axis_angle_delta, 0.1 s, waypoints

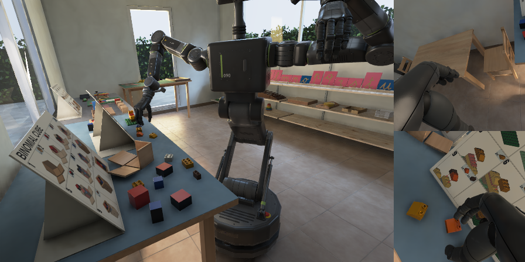R 237 -481 817, 0 0 -100, 99 -10 0, 46, tips 16 16 124, 24 77 126, 6 78 125, -10 40 66, -22 39 60. L 375 341 1128, 0 0 -100, -100 0 0, 96, tips 15 12 123, 21 -106 124, 4 -106 125, -13 -107 122, -28 -104 102. Base. Camera 1079 309 1146, -82 -45 -34, -46 89 -6

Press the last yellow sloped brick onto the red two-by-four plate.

right position: 3.7 5.9 -1.5; rotation: 0.04 0.02 1.00 6.0; thumb: 0.0 0.0 0.0; middle: 0.0 0.0 0.0; ring: 0.0 0.0 0.0; little: 0.1 0.0 -0.1
left position: 0.0 0.0 0.0; rotation: -0.38 0.91 -0.16 0.3
base: 0.0 0.0 0.0
